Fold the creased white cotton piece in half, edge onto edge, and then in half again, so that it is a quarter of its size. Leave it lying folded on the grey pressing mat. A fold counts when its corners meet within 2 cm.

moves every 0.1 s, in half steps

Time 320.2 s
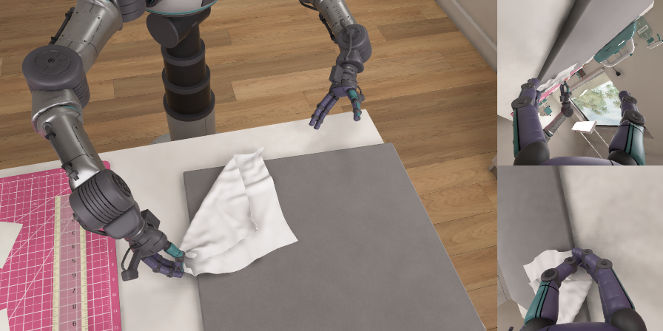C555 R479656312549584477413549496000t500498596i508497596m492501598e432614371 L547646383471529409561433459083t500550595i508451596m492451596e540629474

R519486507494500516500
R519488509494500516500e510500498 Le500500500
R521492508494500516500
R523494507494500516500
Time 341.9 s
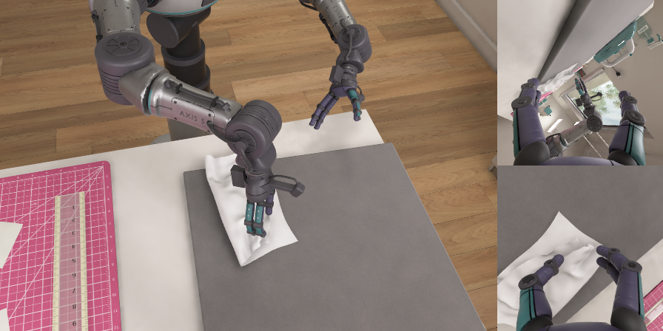C555 R511648329513595471459478412036t500476596i508523596m492523597e459608372 L547646383471529409561433459083t500550595i508451596m492451596e540629474

R498512481505526487500
R500512485505524487500
R500514487506524489500
R499514489506524489500
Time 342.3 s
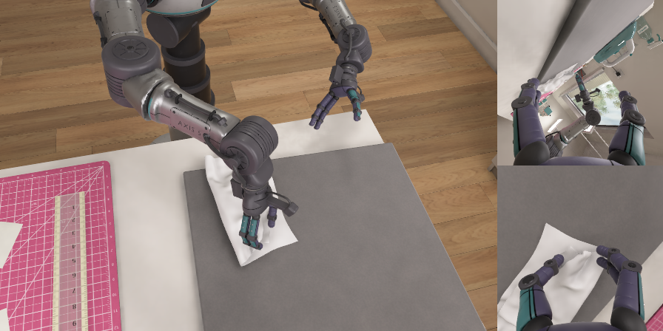C555 R511651325516595472441487421036t500476596i508523596m492523597e461610372 L547646383471529409561433459083t500550595i508451596m492451596e540629474

R498512492506524489500
R499510494506522489500
R500510496504520489500
R499508498505520491500
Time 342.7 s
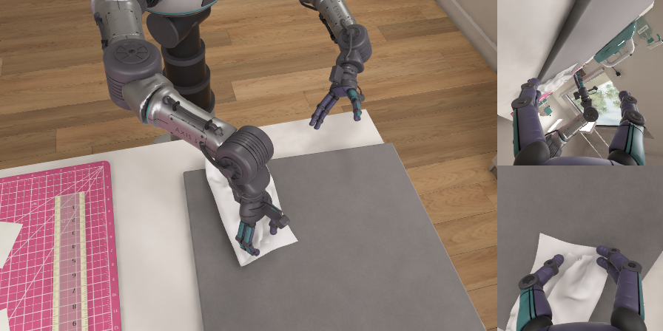C555 R512653324519594473427495431036t500476596i508523596m492523597e461611372 L547646383471529409561433459083t500550595i508451596m492451596e540629474

R498508501505518491500
R498506501503516492500
R499504498502512495500
R500502500501506497500
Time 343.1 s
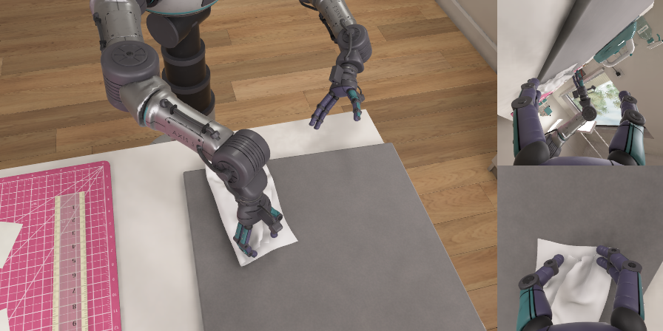C555 R511655324521594473420501440036t500476596i508523596m492523597e460612372 L547646383471529409561433459083t500550595i508451596m492451596e540629474

hold
hold
hold
R497504499
R496508500
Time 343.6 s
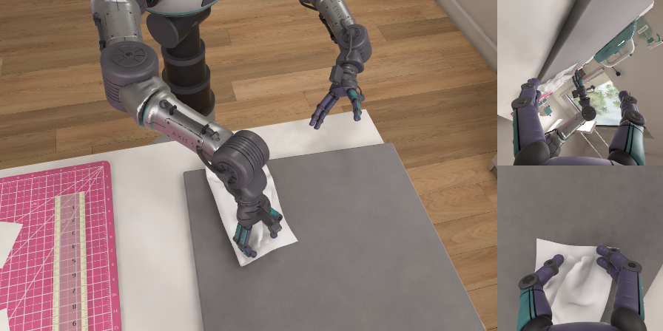C555 R511655324521594473420501440036t500476596i508523596m492523597e460612372 L547646383471529409561433459083t500550595i508451596m492451596e540629474

R495508498
R495508498
R493508499
R493508499
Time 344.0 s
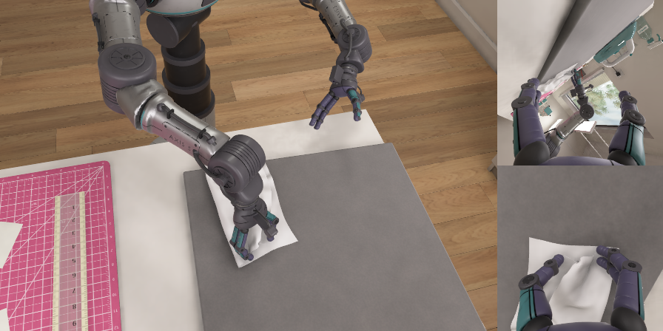C555 R510657323521594473420501440036t500476596i508523596m492523597e459613371 L547646383471529409561433459083t500550595i508451596m492451596e540629474

R493506499499500503500
R493504499
R496504500
hold
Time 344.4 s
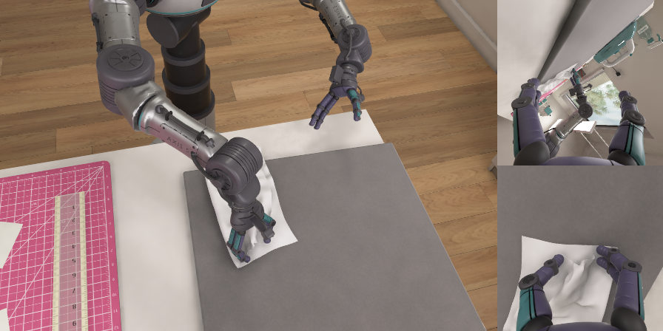C555 R509658323520594472420499440036t500476596i508523596m492523597e458613371 L547646383471529409561433459083t500550595i508451596m492451596e540629474

hold
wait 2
R499498498505500491500
R496498497510500484500
R497498499508502489500
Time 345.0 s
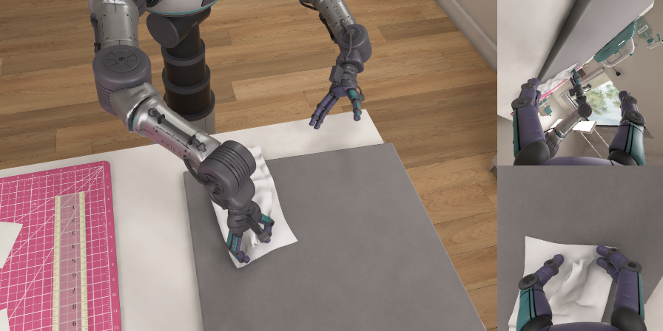C555 R508658323526594477420507440036t500476596i508523596m492523597e457613371 L547646383471529409561433459083t500550595i508451596m492451596e540629474

hold
hold
Rm500501500
R500500500500498500500t500502500i500498500m500499500
R497500499502490499500t500503500m500498500
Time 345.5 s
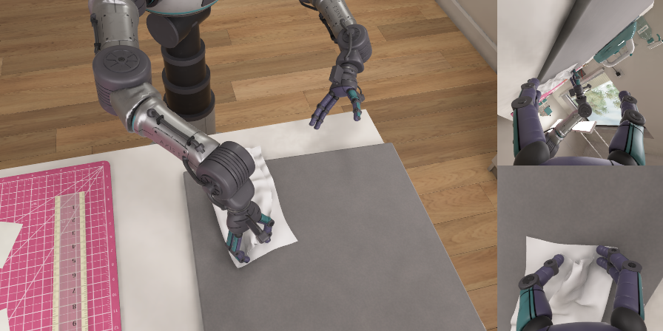C555 R509658323527594477420508440035t500476596i508523596m492523597e457614371 L547646383471529409561433459083t500550595i508451596m492451596e540629474

R496500500503484496500t500507499i500495500m500494500
R496500500501488497500t500507498i500494499m500494499
R498500501498496501500t500499500i500500501m500499500
R502504504488500512500i500502500m500502500e503504501 Le500500500
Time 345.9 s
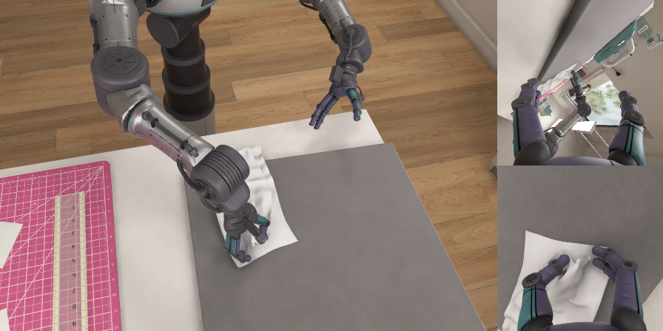C555 R508658323529594480425509434025t500482595i508518596m492519596e456614371 L547646383471529409561433459083t500550595i508451596m492451596e540629474

R504506503481500522500m500503501
R501504502487500515500m500503501
Ri500501500
R500500500498500501500m500503501
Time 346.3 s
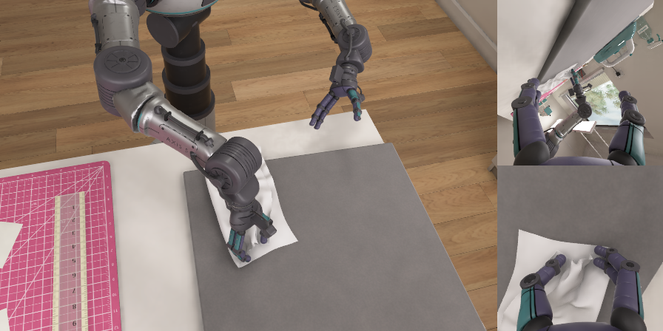C555 R508659323519594471425495434030t500478596i508521596m492520596e457614371 L547646383471529409561433459083t500550595i508451596m492451596e540629474

hold
Rm500504501
hold
R500502500500502500500t500498500i500502500m500505501
R503502501502514499500t500494500i500505500m500510500
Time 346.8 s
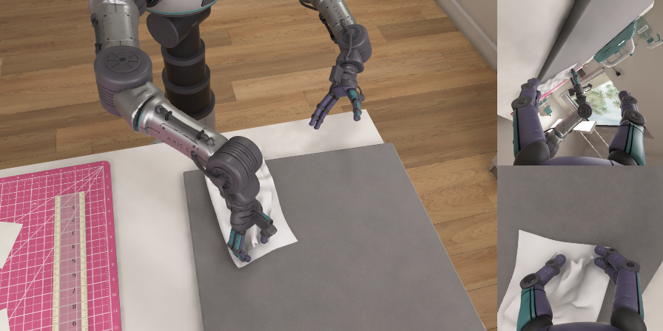C555 R508659323519594471425494434032t500478596i508521597m492521597e457614371 L547646383471529409561433459083t500550595i508451596m492451596e540629474

R506500499504524498500t500491500i500509500m500514500
R509502500501526497500t500490500i500510500m500518499
R509502500501522497500m500516499
R509500500502518499500m500513499
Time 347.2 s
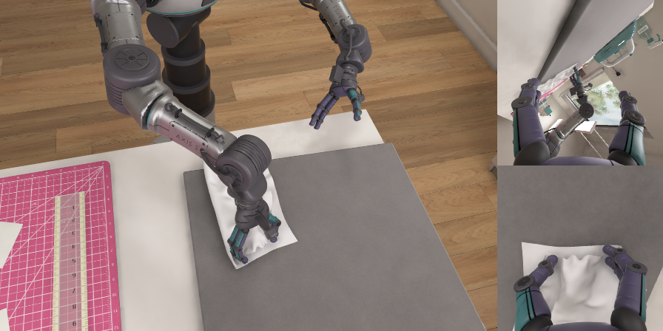C555 R510659323515594469414496448054t500468596i508531597m492536596e461614372 L547646383471529409561433459083t500550595i508451596m492451596e540629474

R509500500500516500500i500502500
R507500501499510498500m500501500
Rm500493500
Rt500501500i500499500m500497501
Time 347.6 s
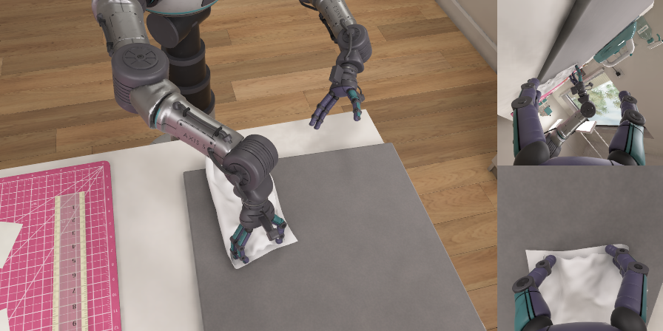C555 R511659323513594468411497455058t500467596i508533597m492541596e463614372 L547646383471529409561433459083t500550595i508451596m492451596e540629474

Rt500506500i500495500m500495501
Rt500508500i500493500m500494502
Rt500507500
hold
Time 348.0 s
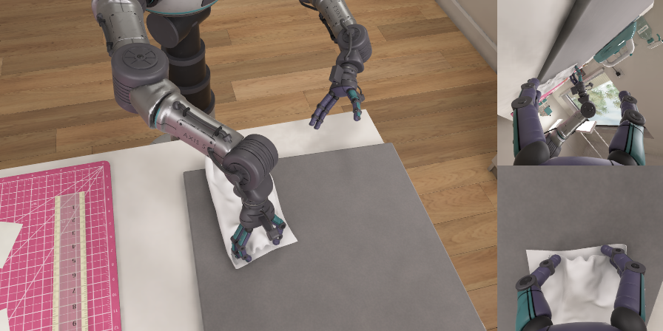C555 R511659323513594468411497455048t500474596i508527597m492538597e463613372 L547646383471529409561433459083t500550595i508451596m492451596e540629474

Rt500502500
Rt500500501
R504500500500502500500t500494502i500505501m500499501
R507502501500506500500t500484502i500515502m500505501
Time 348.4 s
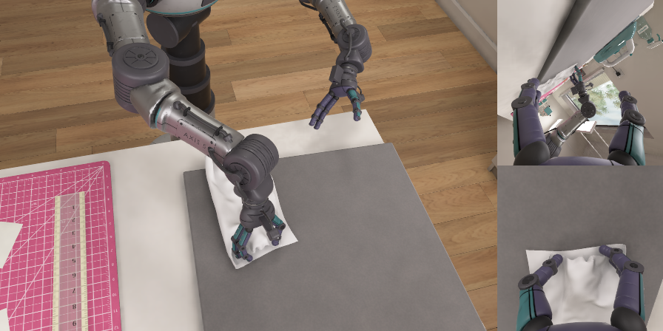C555 R512659323512594468410497456047t500474597i508527597m492538597e464613373 L547646383471529409561433459083t500550595i508451596m492451596e540629474

R508502503500506500500t500480500i500520500m500510500
R508502503500506500500t500480499i500517499m500509499
R510504502500506500500t500482496m500505499
R510502502500506500500t500487495i500504499
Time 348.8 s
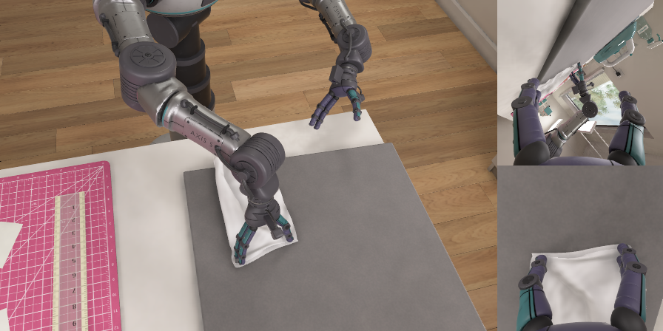C555 R513659324511594467408497460083t500453597i508547597m492547597e466614373 L547646383471529409561433459083t500550595i508451596m492451596e540629474

R507502501t500491495
R507502501500502500500t500498499
R505500502500502500500t500503502
Rt500505503
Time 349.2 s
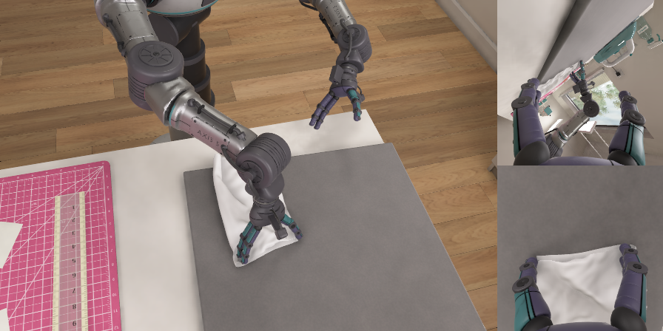C555 R515659324510594467407497462083t500447594i508548597m492550596e469614374 L547646383471529409561433459083t500550595i508451596m492451596e540629474

Rm500498501
Rm500497501
hold
Rt500502500m500497501
Rm500497501
R498492501
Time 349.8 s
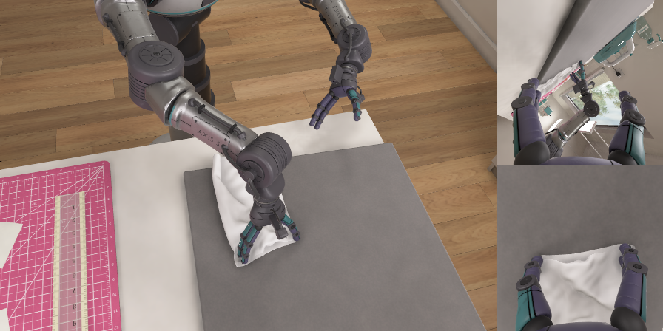C555 R515659324510594467407497463083t500452596i508548597m492548597e469614374 L547646383471529409561433459083t500550595i508451596m492451596e540629474

R498484501499500498500
R498478505t500499500m500499500
R495476509497502499500m500501500
R493476514496502497500
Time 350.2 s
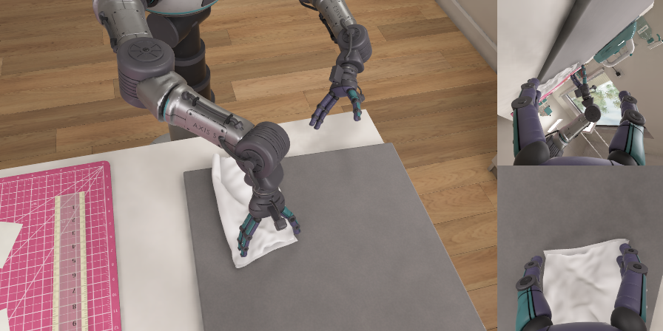C555 R514654325511593465407497463083t500451596i508548597m492547597e465611373 L547646383471529409561433459083t500550595i508451596m492451596e540629474

R492476521
R489476529499500498500e462496489
R486480537497502499500e458496491
R483484550496502497500
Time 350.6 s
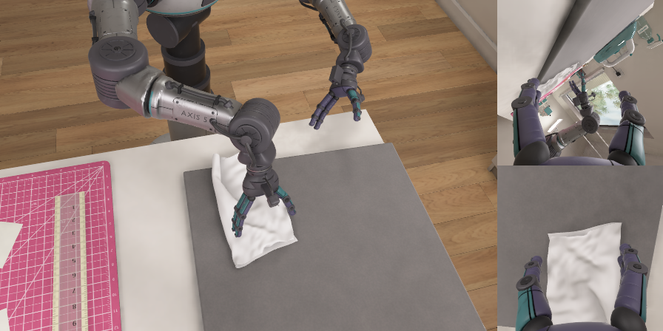C555 R512650333512592464407498464083t500451596i508548597m492548597e457609371 L547646383471529409561433459083t500550595i508451596m492451596e540629474

R481486559
R479490565497500499500
R477494568497502499500
R476498571496502497500
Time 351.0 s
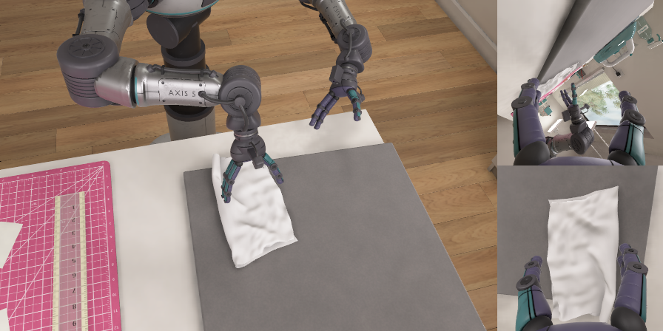C555 R507648347513591461406499465083t500451596i508548597m492548597e447608370 L547646383471529409561433459083t500550595i508451596m492451596e540630474

R478500572
R482500557
R487502539e488512499
R491502533e496530497
